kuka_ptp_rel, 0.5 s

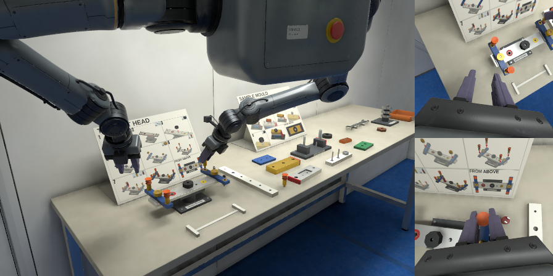R joints 34 31 -77 94 -15 -48 -110, 481 -35 123, 53 26 -81, 45 -89 0, 22. L joints 83 88 -138 136 -7 -34 -104, 308 296 226, 47 -22 -86, -42 -91 0, 34. Torso joints 669. Base. Camera -585 478 618, 85 -42 -33, -45 -89 -3

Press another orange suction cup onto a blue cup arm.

R: PTP_REL {A1 0.12, A2 -0.57, A3 -1.10, A4 -1.68, A5 1.30, A6 0.92, A7 -1.11}
R: GRIP(0.7)
